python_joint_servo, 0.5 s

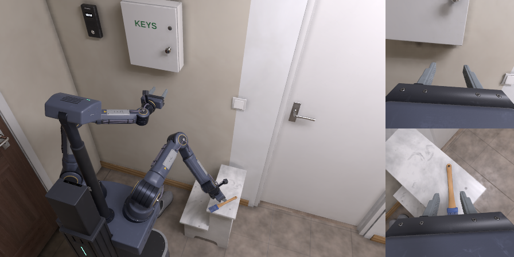R joints 4 81 -63 103 -40 -38 -101, 409 -519 593, 36 -34 -87, -69 -72 0, 45. L joints -63 31 -9 89 -106 57 106, 534 -100 1227, 100 0 0, 0 -100 0, 60. Torso joints 424. Camera -619 -662 2156, 69 23 -69, 31 -95 0
right.servo_j([0.074, 1.409, -1.096, 1.793, -0.701, -0.671, -1.760])
right.gripper.move(0.045)
left.servo_j([-1.091, 0.547, -0.162, 1.549, -1.849, 1.003, 1.847])
left.gripper.move(0.060)
torso.move(0.424)

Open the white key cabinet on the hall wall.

right.servo_j([0.193, 1.562, -1.051, 1.568, -0.627, -0.617, -1.750])
